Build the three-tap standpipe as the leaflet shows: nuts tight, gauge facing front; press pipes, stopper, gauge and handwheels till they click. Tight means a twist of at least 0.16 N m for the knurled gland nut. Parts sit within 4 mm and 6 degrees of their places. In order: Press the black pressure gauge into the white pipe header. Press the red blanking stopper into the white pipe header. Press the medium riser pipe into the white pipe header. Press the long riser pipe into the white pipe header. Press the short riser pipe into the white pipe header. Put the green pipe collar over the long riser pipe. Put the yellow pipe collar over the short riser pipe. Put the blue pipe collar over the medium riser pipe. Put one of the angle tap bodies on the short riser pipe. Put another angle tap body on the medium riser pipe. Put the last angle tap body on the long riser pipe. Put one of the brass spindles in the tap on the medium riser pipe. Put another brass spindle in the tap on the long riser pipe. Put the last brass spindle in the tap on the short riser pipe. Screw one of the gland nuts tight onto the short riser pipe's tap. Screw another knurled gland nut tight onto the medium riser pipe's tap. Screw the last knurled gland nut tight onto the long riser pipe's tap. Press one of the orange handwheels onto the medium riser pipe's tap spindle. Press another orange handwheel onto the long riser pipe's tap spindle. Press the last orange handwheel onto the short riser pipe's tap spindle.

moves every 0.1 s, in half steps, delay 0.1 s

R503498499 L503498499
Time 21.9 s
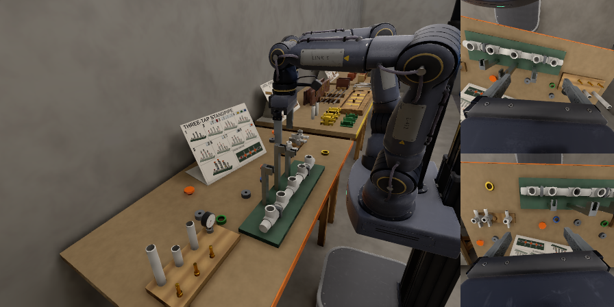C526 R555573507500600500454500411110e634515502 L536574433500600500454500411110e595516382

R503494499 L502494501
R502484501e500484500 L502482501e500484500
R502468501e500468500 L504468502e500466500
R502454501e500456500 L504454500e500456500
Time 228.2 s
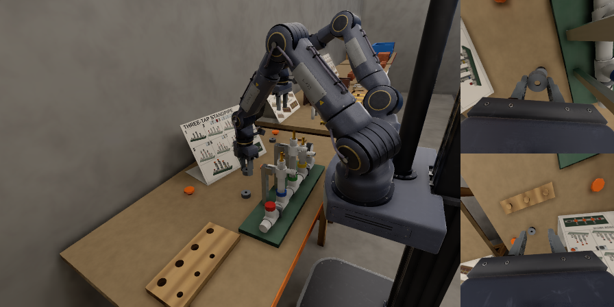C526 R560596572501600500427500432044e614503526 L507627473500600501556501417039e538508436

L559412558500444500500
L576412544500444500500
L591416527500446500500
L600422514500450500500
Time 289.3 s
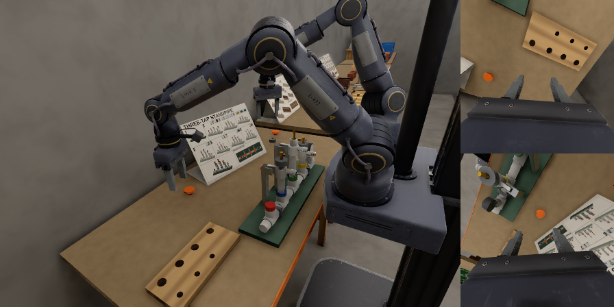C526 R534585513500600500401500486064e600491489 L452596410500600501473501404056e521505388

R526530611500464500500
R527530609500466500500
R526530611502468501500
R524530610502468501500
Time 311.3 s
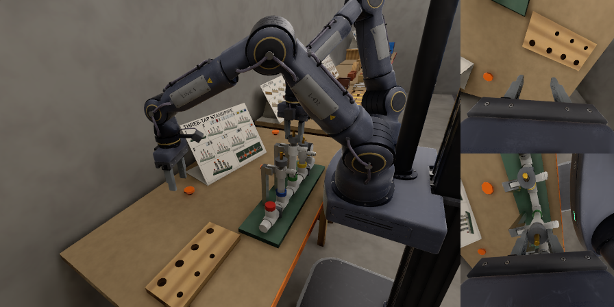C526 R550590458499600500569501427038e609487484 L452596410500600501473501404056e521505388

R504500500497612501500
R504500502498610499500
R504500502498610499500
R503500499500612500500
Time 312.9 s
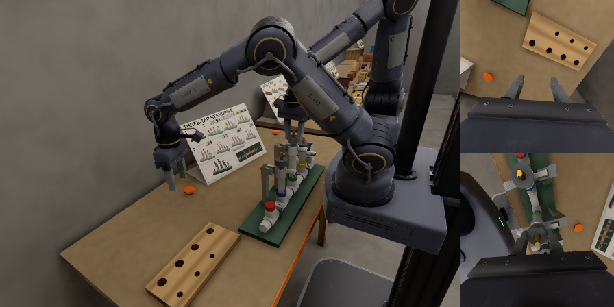C526 R550590458500600499434500575038e615488454 L452596410500600501473501404056e521505388

R504500502500612500500
R504500502501602498514e499514462
R504500502501566498513
R502500501500526500500
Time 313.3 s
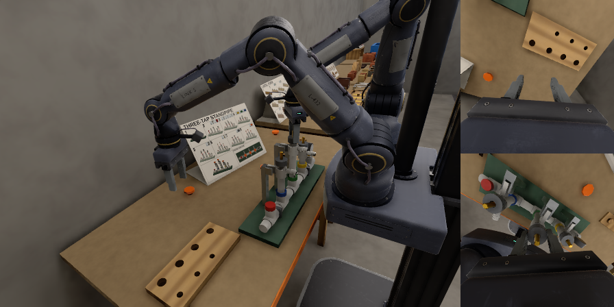C526 R550590458500600499502501600038e615491444 L452596410500600501473501404056e521505388

hold
hold
hold
R504498500502492501500
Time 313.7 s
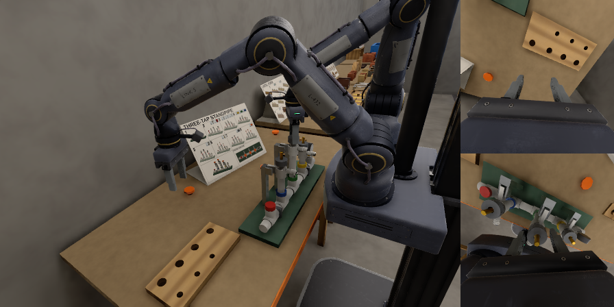C526 R550590458500600499507501600051e615491443 L452596410500600501473501404056e521505388

R504500500502454501500e499498506
R504500502500412500500
R502500501500388500500
R502498501500384500500
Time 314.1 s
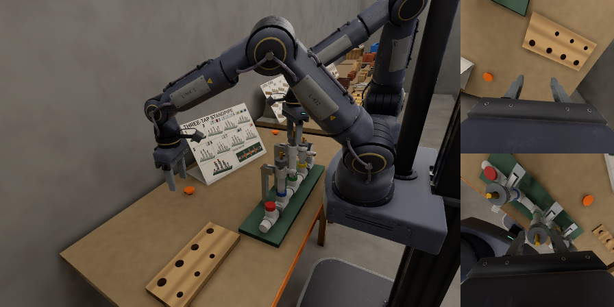C526 R550591458500600500467500594051e615490445 L452596410500600501473501404056e521505388

R502498501500384500500
R502498501500384500500
R504498500499386502500
R504498500499382502500
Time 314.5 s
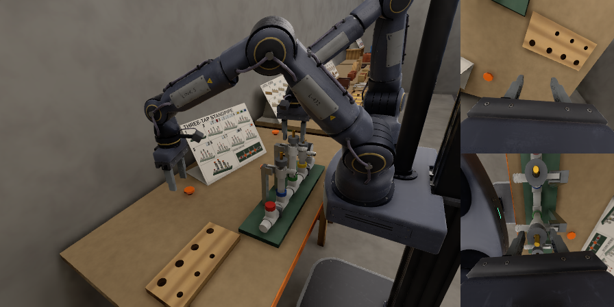C526 R549591458500600500408500540051e614487457 L452596410500600501473501404056e521505388

R504498502500384500500
R502498501500384500500e491498536
R503498499500384500500
R504500500502386501500
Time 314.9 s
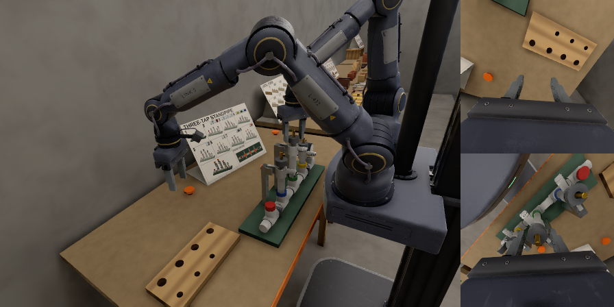C526 R549590458500600500409500459051e613486467 L452596410500600501473501404056e521505388

R504500500502384501500
R502500501500384500500
R502498501500384500500
R503498499500386500500
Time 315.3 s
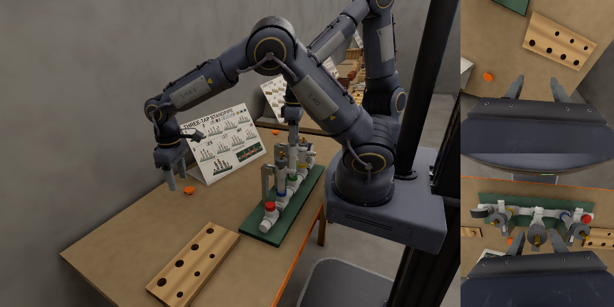C526 R549591458500600500469500405051e611486474 L452596410500600501473501404056e521505388

R504500500500384500500
R502500501500386500500
R504500502500386500500
R502498501500384500500
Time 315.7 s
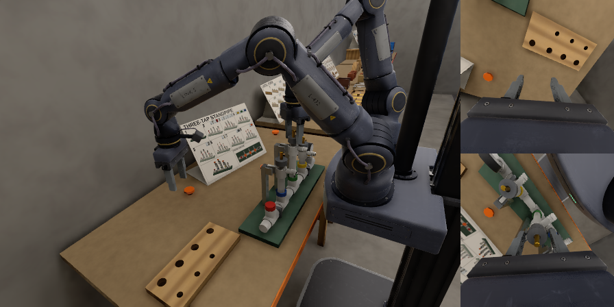C526 R550591458500600500548500412051e609486482 L452596410500600501473501404056e521505388

R504498502499382502500e492504525
R502498501499386502500
R504500500502386501500
R504500500502386501500
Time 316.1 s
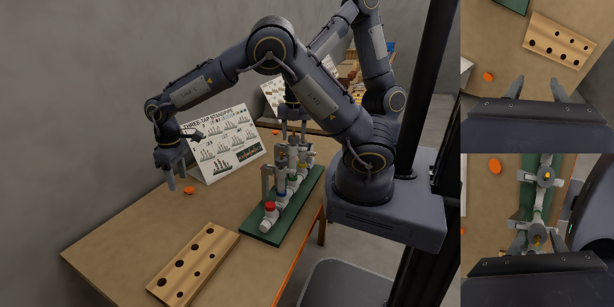C526 R550590458499600499597500477051e608487488 L452596410500600501473501404056e521505388

R504500502500384500500
R502498501500382500500
R502498501500384500500
R504500500500382500500
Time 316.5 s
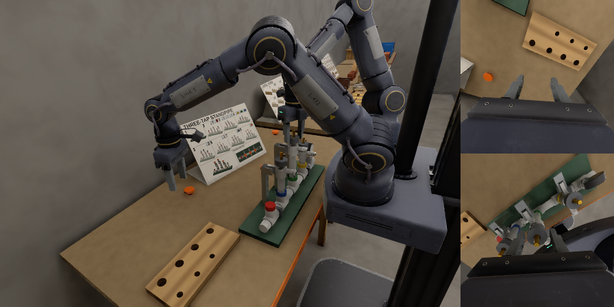C526 R550590458500600500582500557051e606489494 L452596410500600501473501404056e521505388

R504500502499386502500
R504500502499392502500
R502498501500428500500
hold
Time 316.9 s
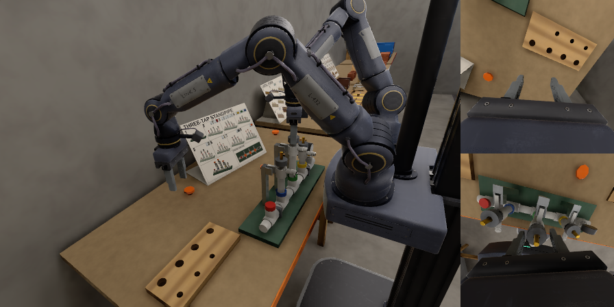C526 R550591459500600499519501598051e604492500 L452596410500600501473501404056e521505388

R503498499
R504500500499500502477
hold
hold
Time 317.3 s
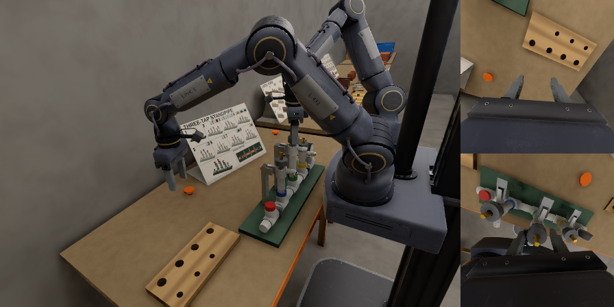C526 R550591459500600499514501599051e603492501 L452596410500600501473501404056e521505388

hold
hold
hold
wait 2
R503498499500546500500e505494480
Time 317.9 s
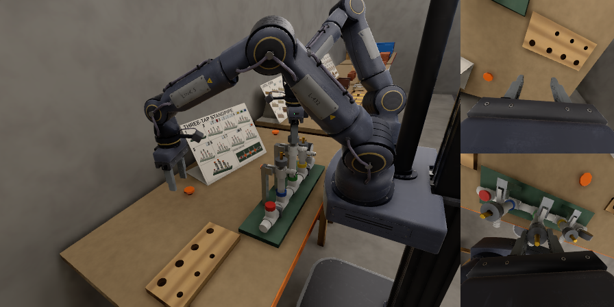C526 R550591459500600499514501599038e603492501 L452596410500600501473501404056e521505388

R503498499500590500500
R503498499500612500500
R502498501500612500500
R502498501500616500500
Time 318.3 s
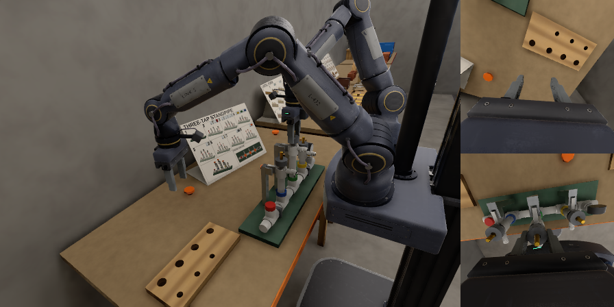C526 R550591458499600499568501573038e605491496 L452596410500600501473501404056e521505388

R504498502500612500500
R504498500500612500500
R503498499500612500500
R502498501498616499500
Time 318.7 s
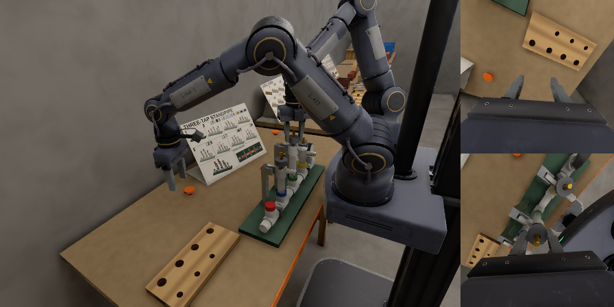C526 R550591458499600500600501502038e607489491 L452596410500600501473501404056e521505388

R504498502498616499500
R504498502500614500500e510492467
R504498500500616500500
R504498500500614500500
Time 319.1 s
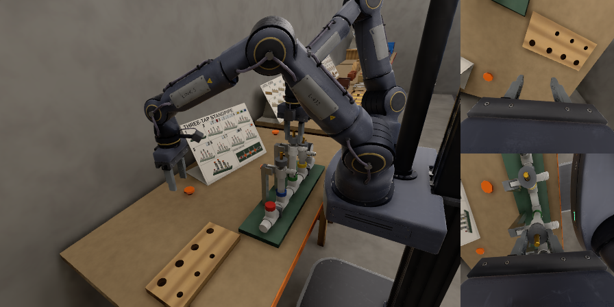C526 R550591458499600500569500428038e609487485 L452596410500600501473501404056e521505388

R504498502500612500500
R504498502498614499500
R504498502498614499500
R504498502500616500500e506498461
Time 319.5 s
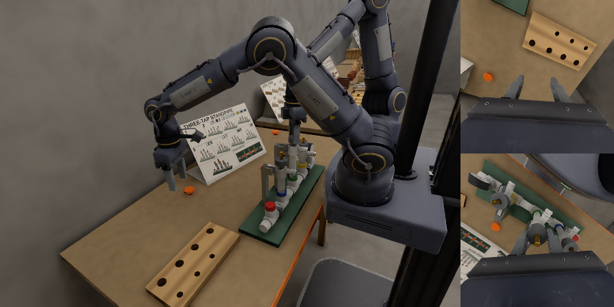C526 R550591458499600499496499400038e610486479 L452596410500600501473501404056e521505388

R503498499501614498500
R503498499500614500500
R502498501500614500500
R504498502500614500500
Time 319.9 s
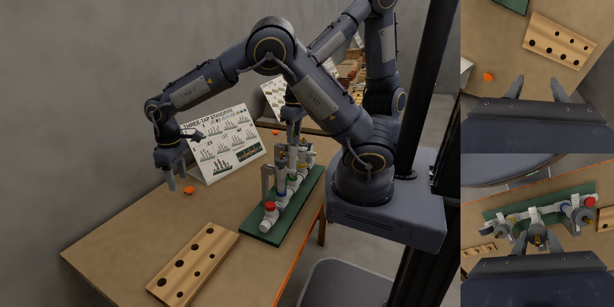C526 R549591458499600500425500434038e612485471 L452596410500600501473501404056e521505388

R504498502498614499500
R504500500500614500500
R504500500500614500500e508506448
R504498500500612500500
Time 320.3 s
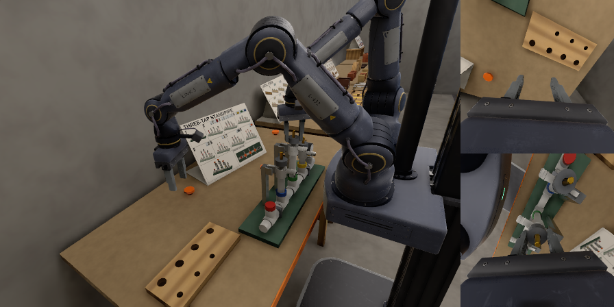C526 R549591458500600500400500510038e613486464 L452596410500600501473501404056e521505388

R503498499500608500500
R503498499500586500500
R503498499500562500500
R504498502499546502500
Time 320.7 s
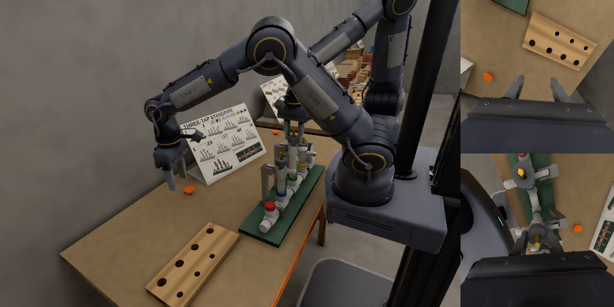C526 R550591458500600500429500570038e614488454 L452596410500600501473501404056e521505388

R504498502499544502500
R504498502500544500500
R504498502500544500500
R504498502500534500500
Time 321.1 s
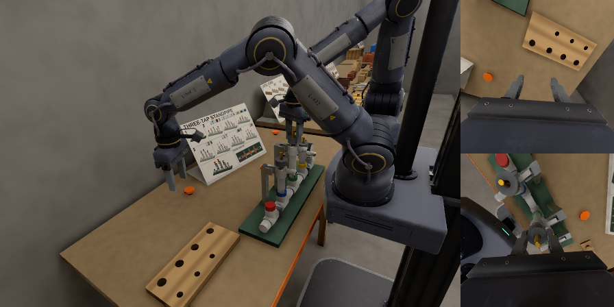C526 R550591458499600500453500588038e615489450 L452596410500600501473501404056e521505388

R504498502500494500500
hold
R502498501
hold
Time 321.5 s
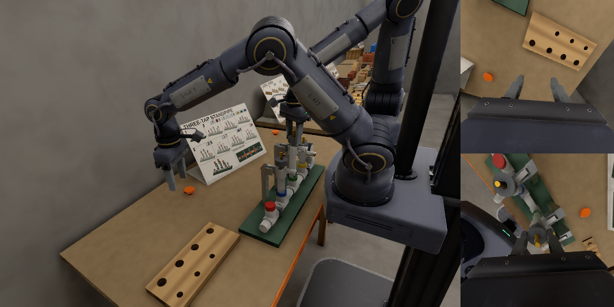C526 R550591459499600500455500589038e615489449 L452596410500600501473501404056e521505388

hold
R503498499499500502518
hold
hold
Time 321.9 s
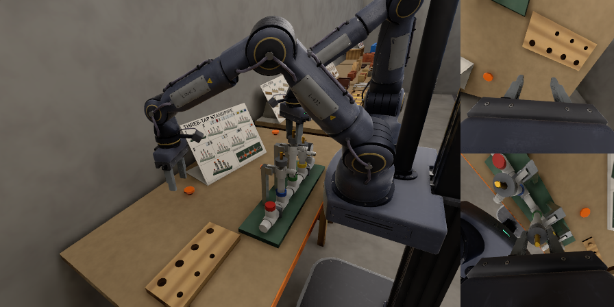C526 R550591459499600500455500589038e615489449 L452596410500600501473501404056e521505388

R503498499
hold
hold
hold
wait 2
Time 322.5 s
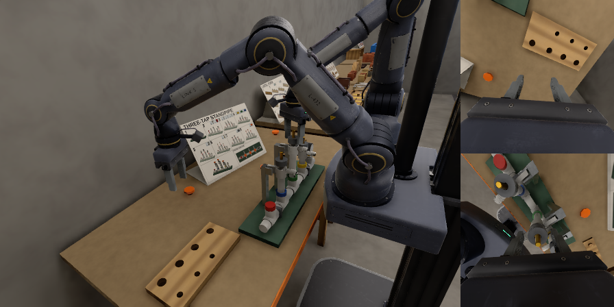C526 R550591458499600500455500589056e615489449 L452596410500600501473501404056e521505388

hold
R504496502
R504494502
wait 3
R502474501
